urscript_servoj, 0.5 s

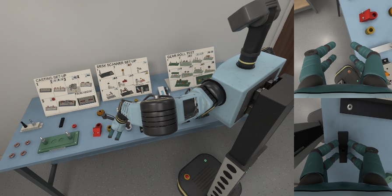R joints 47 27 -96 125 -137 92 -64, 227 -29 883, 0 0 -100, 95 -30 0, 17, tips 19 -16 130, 19 17 131, -19 17 130, -19 -16 131. L joints 27 125 -56 128 -112 43 -8, 343 540 1051, 31 35 -88, 75 -67 0, 34, tips 19 25 131, 19 -25 131, -19 -25 131, -19 25 131. Torso joints 804. Base. Camera -200 641 1740, 64 -38 -67, -58 -81 -9
servoj([0.8126, 0.4717, -1.6736, 2.1801, -2.3835, 1.5998, -1.1092]) # right
rq_move(217) # right
set_thumb([0.019, -0.016, 0.130]) # right
set_index([0.019, 0.017, 0.131]) # right
set_middle([-0.019, 0.017, 0.130]) # right
set_ring([-0.019, -0.016, 0.131]) # right
servoj([0.4633, 2.1797, -0.9741, 2.2319, -1.9548, 0.7547, -0.1469]) # left
rq_move(178) # left
set_thumb([0.019, 0.025, 0.131]) # left
set_index([0.019, -0.025, 0.131]) # left
set_middle([-0.019, -0.025, 0.131]) # left
set_ring([-0.019, 0.025, 0.131]) # left
set_torso([0.804])
set_base([0.000, 0.000, 0.0000])

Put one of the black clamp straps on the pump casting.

servoj([0.8982, 0.6711, -1.6439, 2.3940, -2.5246, 1.6746, -0.9829]) # right
rq_move(250) # right
set_thumb([0.019, -0.007, 0.127]) # right
set_index([0.019, 0.001, 0.125]) # right
set_middle([-0.019, 0.002, 0.125]) # right
set_ring([-0.019, -0.002, 0.125]) # right
servoj([0.4635, 2.1804, -0.9749, 2.2329, -1.9561, 0.7544, -0.1456]) # left
set_base([0.000, 0.000, -0.0001])
